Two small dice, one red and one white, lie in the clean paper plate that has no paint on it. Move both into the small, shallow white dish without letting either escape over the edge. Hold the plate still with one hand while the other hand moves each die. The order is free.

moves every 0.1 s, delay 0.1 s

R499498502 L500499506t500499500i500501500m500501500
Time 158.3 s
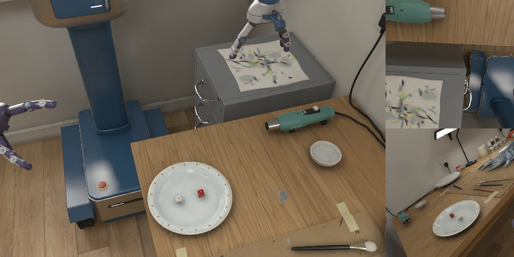C547 R412654389596506471472542414126t500425646i512574647m488574647e331575432 L544644455501600502404501473126t500575645i512426647m488426647e534562536

R500501500499500501500 L498501502498497502500t500488500i500512500m500512500
R506502500498499501500 L492505491492495504500i500512500m500512500
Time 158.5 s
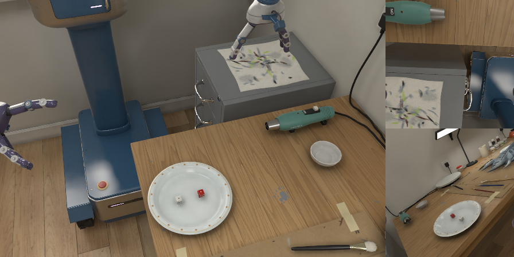C547 R412654389596506471471542414126t500425646i512574647m488574647e331575432 L544644455500600503404501472126t500574646i512427647m488427647e534562536

R513505499497498501500 L489507483487494504500t500490500i500511500m500511500
R519508498495497502500 L489508479485493504500t500493500i500511500m500511500
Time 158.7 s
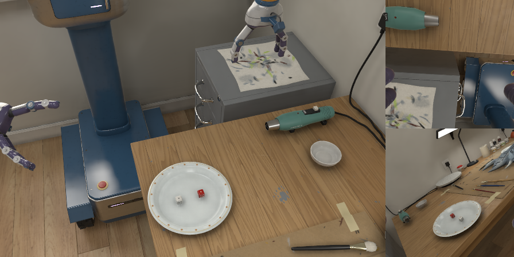C547 R414654389596506472472540413126t500425646i512574647m488574647e334575431 L542645451498600496405496469110t500564646i512437647m488437647e534562535

R524511497494496502500 L490507479485494502500t500494500i500511500m500511500
R526512496493495502500 L491506481487496500500t500494500i500511500m500511500
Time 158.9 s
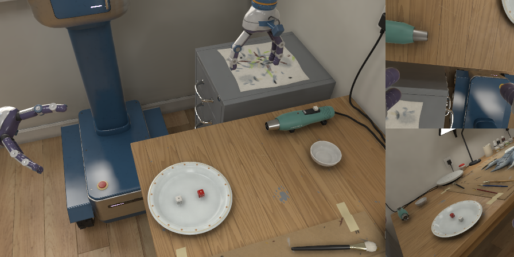C547 R419656388596507474474536411126t500425646i512574647m488574647e342575428 L540647445496599485407491465100t500560646i512444647m488444647e535563535

R529513495493495502500 L492505482488497498500t500494500i500511500m500511500
R530513495493495502500 L493505483489499495500t500493500i500511500m500511500
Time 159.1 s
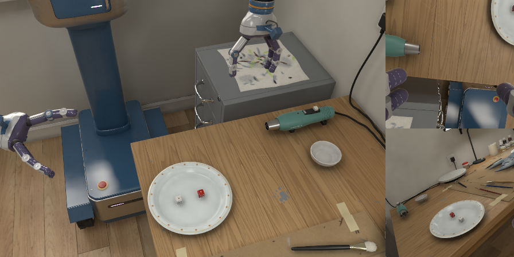C547 R425659386597507478477531408126t500425646i512574647m488574647e351577425 L538648440497597476408488463089t500556646i512450647m488450647e534563534

R530514496493495502500 L494506485491501492500t500492500i500511500m500511500
R529514497492495502500 L494507486493502490500t500491500i500512500m500512500
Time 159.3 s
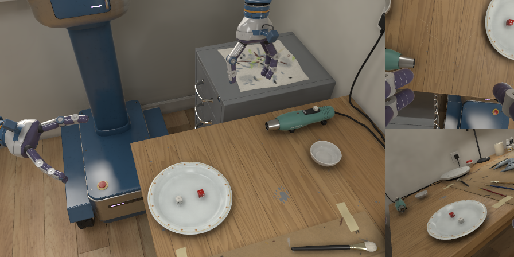C547 R432662385598507482481527406126t500425646i512574647m488574647e361579424 L537649435501595469407490464078t500552646i512457647m488457647e533561532

R529515497492495503500 L493508484493503489500t500491500i500512500m500512500
R528515497493495503500 L492508481492504488500t500491500i500512500m500512500
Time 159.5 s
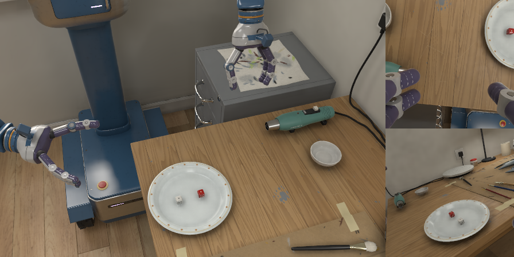C547 R438666384599508485484521403126t500425646i512574647m488574647e369583423 L536651430508593464406495466066t500547646i512464647m488464647e530557528

R528515497493495502500 L491508478492506488500t500491500i500511500m500511500
R528516497493495502500 L490509475492507489500t500489499i500506499m500506499
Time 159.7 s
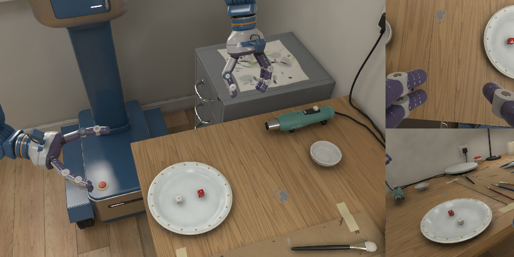C547 R444669383599509489488516402126t500425646i512574647m488574647e375586423 L534653425515590459405502469054t500541646i512471647m488471647e526553521

R526515497493496502500 L488510474492507490500t500488499i500505499m500505499
R524513498493496502500 L487510475492508490500t500488500
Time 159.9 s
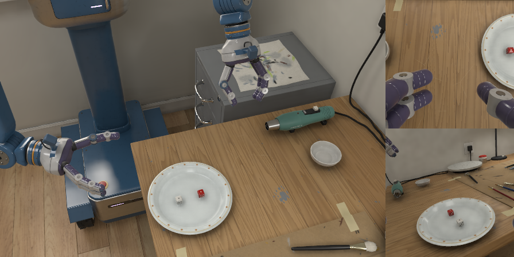C547 R450673382599510493492510401126t500425646i512574647m488574647e380591423 L533654418520586453404508473043t500535646i512475647m488475647e520550513

R523512498493496502500 L487510476494508490500t500496499i500505499m500505499
R525514499493496503500 L487512474496508489500t500500501i500500501m500500501
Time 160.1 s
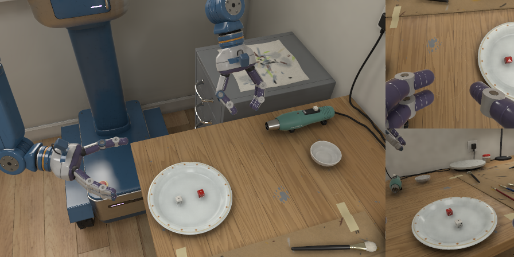C547 R456676381599511495495505400126t500425646i512574647m488574647e384594423 L530656412523582448403513478034t500528646i512477646m488477646e514548504

R526516498493495503500 L486514471497508489500t500495499i500503500m500503500
R525518498493495502500 L483516467496508491500t500484495i500509497m500509497
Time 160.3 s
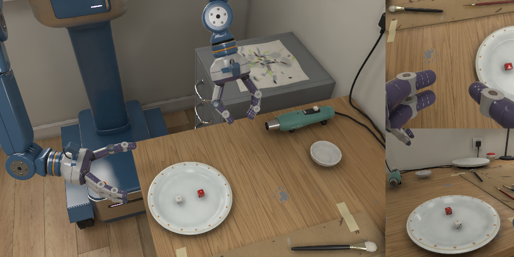C547 R461679381599513498498500400126t500425646i512574647m488574647e388598424 L528658406527579445404521483034t500528646i512478646m488478646e507548495

R523518499494496502500 L480517466495508495500t500499500i500499500m500499500
R519517500496497501500 L477519467496509501500t500502501
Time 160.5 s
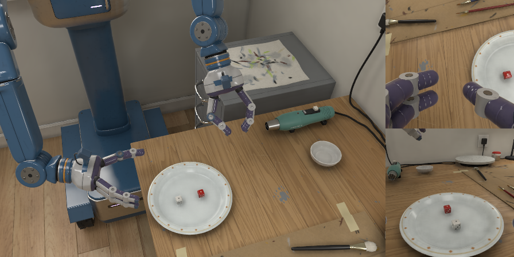C547 R467683380599514502502495400126t500425646i512574647m488574647e391604424 L524662398528576441404526488019t500519643i512483645m488483645e499550486

R515514501498499501500 L475521470499508504500
R510511503499500501500 L475526475506506505500
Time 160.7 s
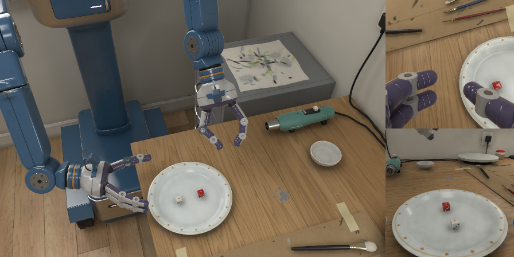C547 R470687379599515503504493400126t500425646i512574647m488574647e392610425 L519667391523576439403524493028t500523645i512479646m488479646e494553478

R505507503 L476529478512505506500
L479530483516503506500
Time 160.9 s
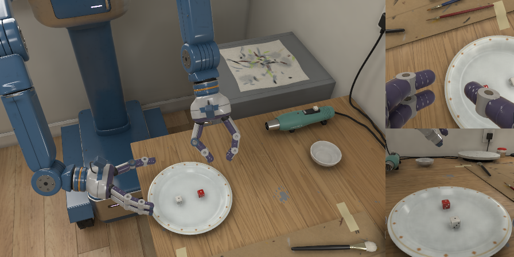C547 R473689379599516503504492400126t500425646i512574647m488574647e393614426 L514673386518580443402521498029t500524645i512477646m488477646e490558472

R499500503 L483528488517501505500
L487524495515500503500
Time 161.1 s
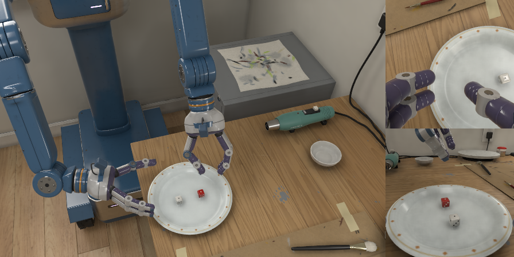C547 R473690378599516503504493400126t500425646i512574647m488574647e394615426 L510680383514587453401517502029t500524645i512477646m488477646e486564466

L489518499511500503500
L494509501505500502500
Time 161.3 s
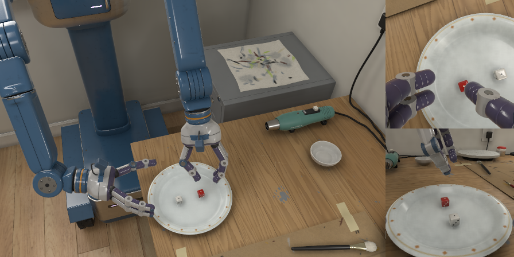C547 R473691378599516503504493400126t500425646i512574647m488574647e394615426 L507685382512592463401515504029t500524645i512477646m488477646e484570462

L498501501501500501500
L499499502
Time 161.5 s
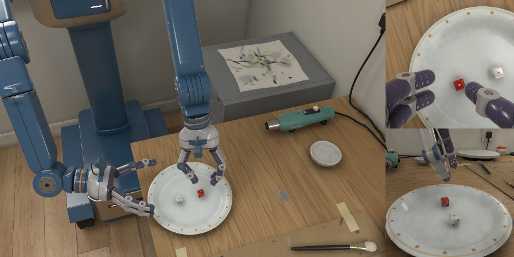C547 R473691378599516503504493400126t500425646i512574647m488574647e394615426 L506686382511593466401514504029t500524645i512477646m488477646e483572461

hold
hold
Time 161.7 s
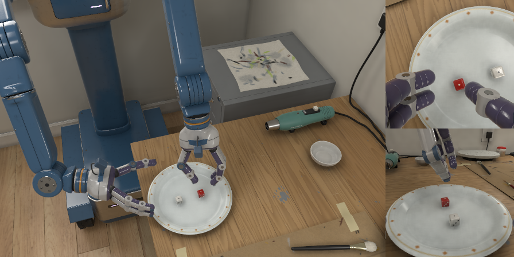C547 R473691379599516503504493400126t500425646i512574647m488574647e394615426 L506686382511593466401513504029t500524645i512477646m488477646e484572461

hold
L499498502
R499497504
L499498502
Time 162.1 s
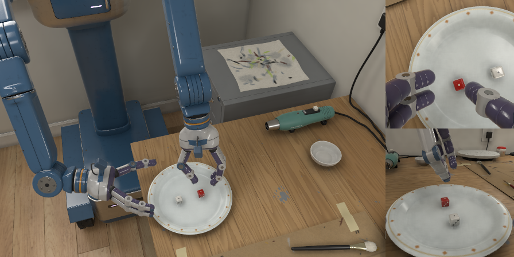C547 R473691378599516503504493400126t500425646i512574647m488574647e394615426 L506686382511593466401513504029t500524645i512477646m488477646e483572461

hold
hold
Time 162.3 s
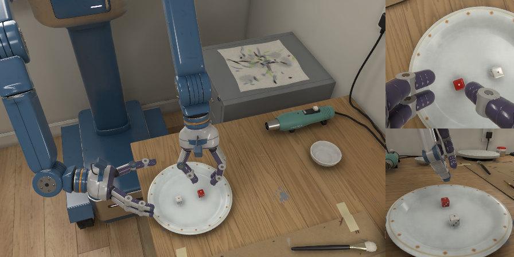C547 R473690379599516503504493400126t500425646i512574647m488574647e394615426 L506686382511593465401513504029t500524645i512477646m488477646e483572461

R508504504 L497507501
R516512505 L495515500
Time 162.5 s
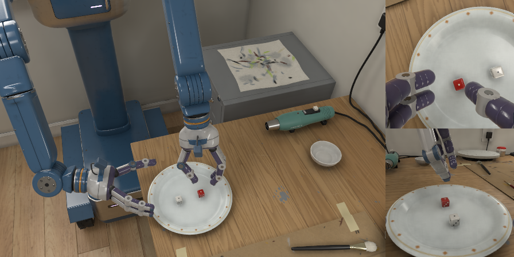C547 R473691378599516503504492400126t500425646i512574647m488574647e394615426 L506686382511593465401513504029t500524645i512477646m488477646e483572461

R516516506500500499500 L494523499
R510514506 L495525498
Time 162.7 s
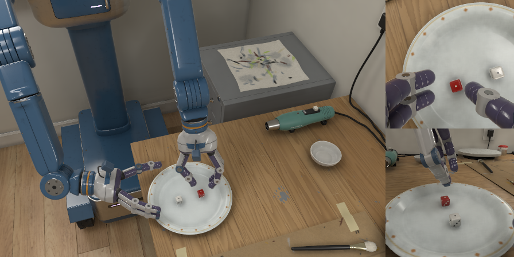C547 R477694379599516503504492400126t500425646i512574647m488574647e395620427 L505690381511593466401513504029t500524645i512477646m488477646e483574459

R504511507 L496522500500501500500
R500507507 L497514502
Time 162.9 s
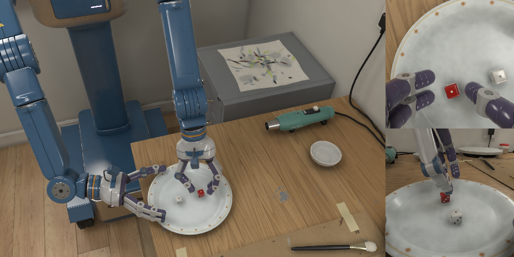C547 R479698379599515503504492400126t500425646i512574647m488574647e395626428 L504696381511593466401513504029t500524645i512477646m488477646e483579458

L498510503
L499508503
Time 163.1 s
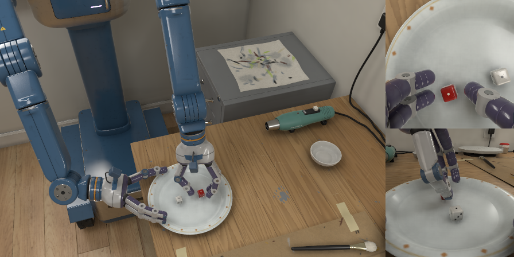C547 R480699379599515503504492400126t500425646i512574647m488574647e395629429 L504699381511593466401513505029t500524645i512477646m488477646e483581456

R498500506 L500505502
hold
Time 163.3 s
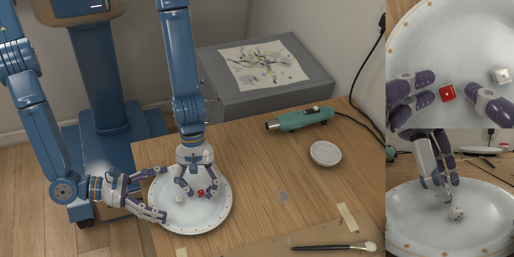C547 R480699379599515503504493400126t500425646i512574647m488574647e395629429 L504701381511593466401513505029t500524645i512477646m488477646e483583456

hold
hold
Lt500489500i500512500m500512500
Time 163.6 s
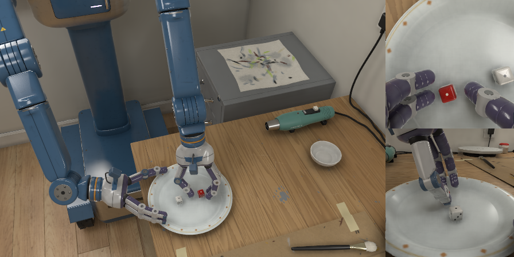C547 R480699379599515503504493400126t500425645i512574647m488574647e395629429 L504701381511593466401513505029t500524645i512477646m488477646e483583456

hold
Lt500495500i500505500m500505500
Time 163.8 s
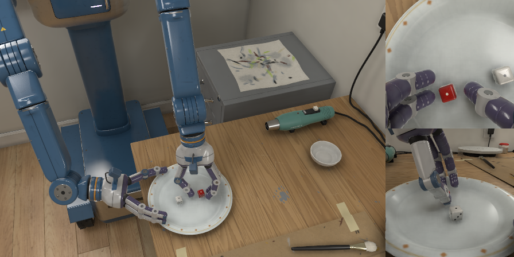C547 R480699379599515503504493400126t500425645i512574647m488574647e395629429 L504701381511593466401513505025t500521645i512479647m488479647e483583456

Lt500496499i500503499m500503499
Lt500493497i500505498m500506498
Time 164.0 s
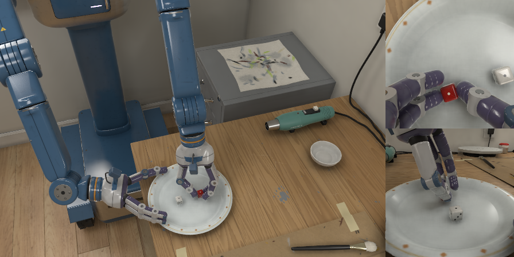C547 R480699379599515503504493400126t500425645i512574647m488574647e395629429 L504701381511593466401513505012t500515645i512487647m488486647e483583456

Lt500490496i500508497m500509497
L499497501
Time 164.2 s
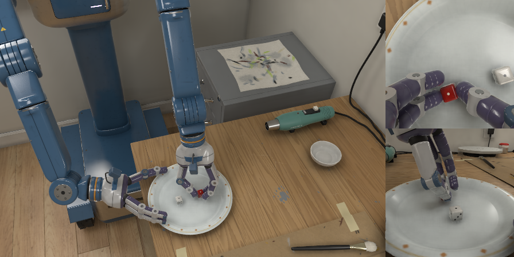C547 R480699379599515503504493400126t500425645i512574647m488574647e395629429 L504701381511593466401513505010t500514645i512488646m488486647e483583456

L499493501m500510496
L499486502
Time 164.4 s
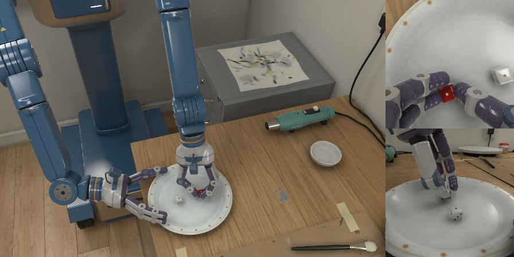C547 R480699379599515503504493400126t500425645i512574647m488574647e395629429 L504701381511593466401513505006t500512644i512493644m488486647e483583456

L500479502i500501500
L501477503
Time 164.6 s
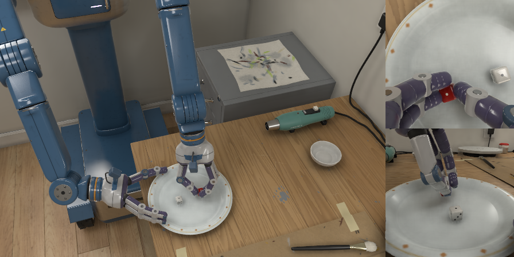C547 R480699379599515503504493400126t500425645i512574647m488574647e395629429 L504698381511593466401513505005t500512644i512494644m488486647e483581457

L503481504
L503487503
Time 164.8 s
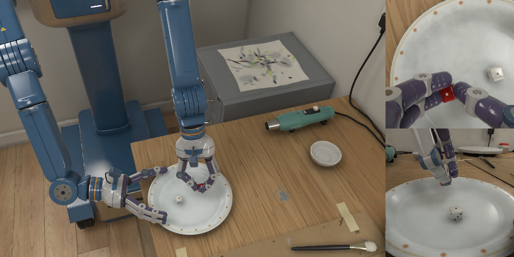C547 R480699379599515503504493400126t500425645i512574647m488574647e395629429 L504693382511593465401514505005t500512644i512494644m488486647e483577458

hold
L500498501
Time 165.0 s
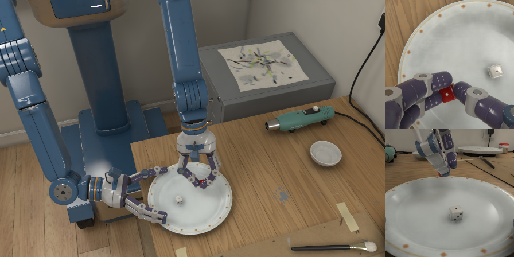C547 R480699379599515503504493400126t500425645i512574647m488574647e395629429 L505691382511593465401513505005t500512644i512494644m488486647e483575459

Rm500501500
Rt500501501
L505498503500499500500
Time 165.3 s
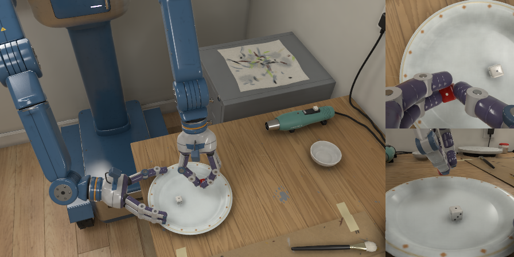C547 R480699379599515503504493400126t500425645i512574647m488574647e395629429 L505690382511593466401513505005t500512644i512494644m488486647e483575459

L514495506500498500500
Rt500501500 L526493510500497500500
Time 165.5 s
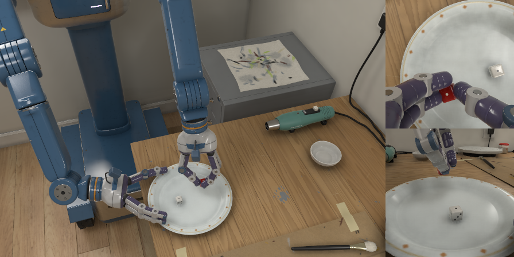C547 R480699379599515503504493400126t500425646i512574647m488574647e395629429 L506690382511593466401513504005t500512644i512494644m488486647e484575459

L537492513501496500500
L544494516501495500500
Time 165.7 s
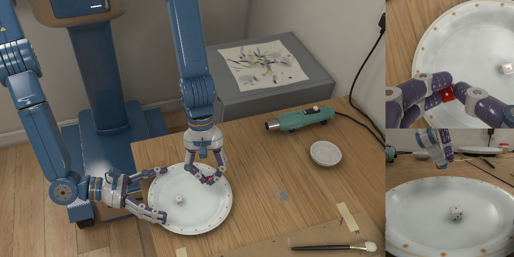C547 R480699379599515503504493400126t500425646i512574647m488574647e395629429 L511689384512593466401513502005t500512644i512494644m488486647e487573461

L547495517501494500500
Rm500500499 L549496518501494500500t500493498m500511496
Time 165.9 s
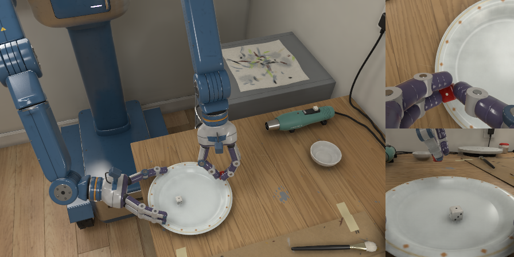C547 R480699379599515503504493400126t500425646i512574647m488575647e395629429 L520687387512594467401513499005t500512644i512494644m488486647e494573464

L550496518501494500500
L550497519501494499500
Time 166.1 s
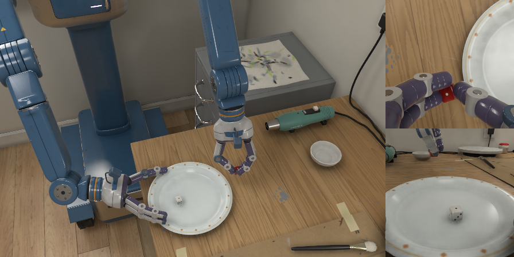C547 R480699379599515503504493400126t500425645i512574647m488574647e395629429 L530687390513594468401512495005t500512644i512494644m488486647e502573467

L548498518501494499500
L548498519501494499500i500501500m500512496
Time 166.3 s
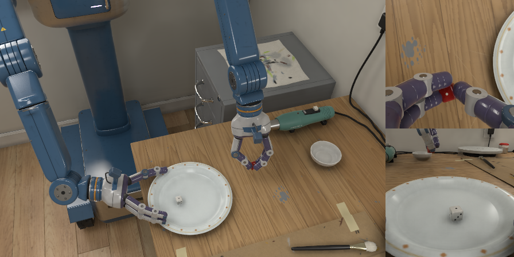C547 R480699379599515503504493400126t500425645i512574647m488574646e395629429 L540686393514594469401512491004t500512644i512494644m488486647e509574470

L549498521501494499500
Rm500499501 L548498521501494499500
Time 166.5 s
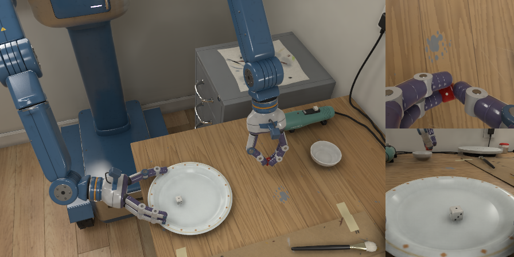C547 R480699379599515503504493400126t500425646i512574647m488574646e395629429 L550686397515594470401512487004t500512645i512495644m488486647e514576474

L547499520501494499500
L549500519501494499500
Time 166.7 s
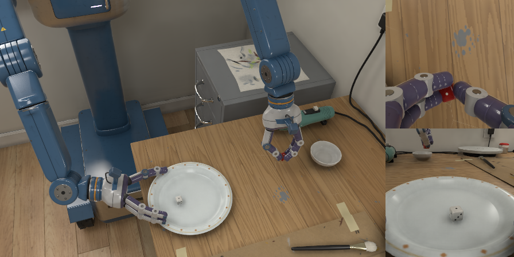C547 R480699379599515503504493400126t500425646i512574647m488574646e395629429 L560686400516594471402512483004t500512645i512495644m488486647e520579477

L550501518501494500500
L549502518501495500500
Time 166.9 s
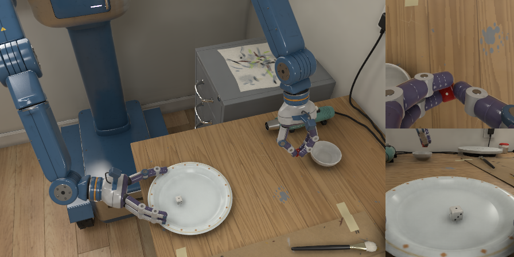C547 R480699379599515503504493400126t500425646i512574647m488574646e395629429 L571686404517594472403512480004t500512645i512495644m488486647e524582479

L546505517501495499500
L536508516i500501500m500513495
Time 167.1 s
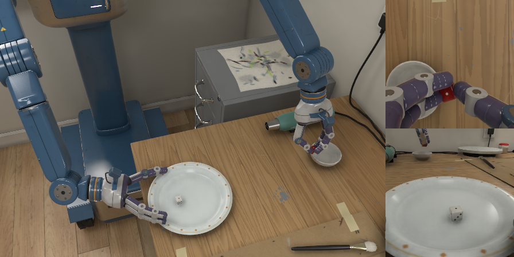C547 R480699379599515503504492400126t500425645i512574647m488574647e395629429 L582687406517595473403511476004t500512645i512495644m488486647e527588480

L523511514500498499500
L511509511
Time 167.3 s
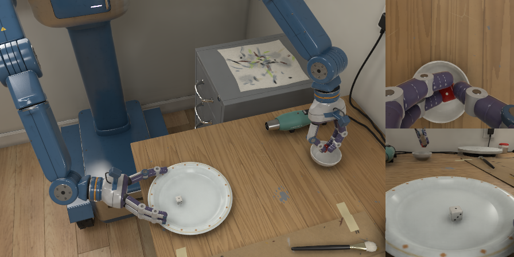C547 R480699379599515503504492400126t500425645i512574647m488574647e395629429 L590689409518595474404511474004t500512645i512495644m488486647e529595480

L503504508
hold
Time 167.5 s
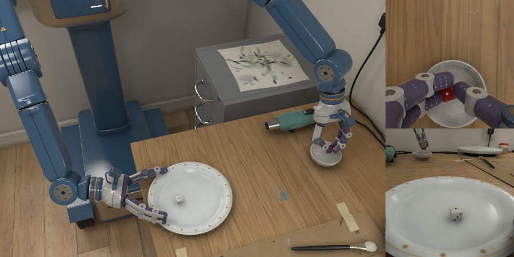C547 R480699379599515503504492400126t500425645i512574647m488574647e395629429 L593691410518595474404511474004t500512645i512496644m488486647e530600480

hold
Rt500502500
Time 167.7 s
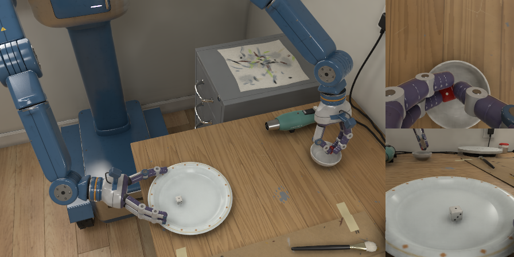C547 R480699379599515503504492400126t500425645i512574647m488574647e395629429 L594692410518595474404511474004t500512645i512496644m488486647e530600480

L497502506
L497510506
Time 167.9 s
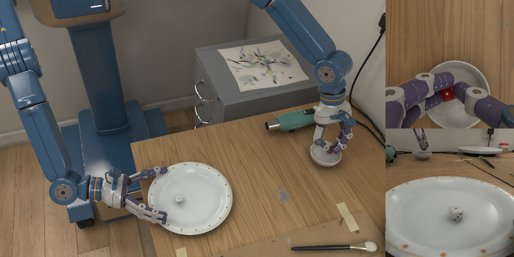C547 R480699379599515503504492400126t500425645i512574647m488574647e395629429 L594692410518595474404511474004t500512645i512496644m488486647e530600480

Rt500501501 L496515507
L496513507
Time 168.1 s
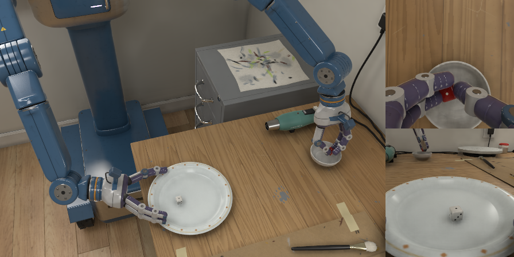C547 R480699379599515503504492400126t500425645i512574647m488574647e395629429 L594694410519595474404511474004t500512645i512496644m488486647e530602479

L496507506
L496502507
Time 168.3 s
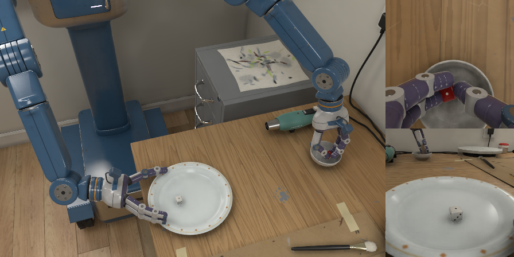C547 R480699379599515503504492400126t500425645i512574647m488574647e395629429 L594697410519595474404511473004t500512645i512496644m488486647e529605479

hold
hold
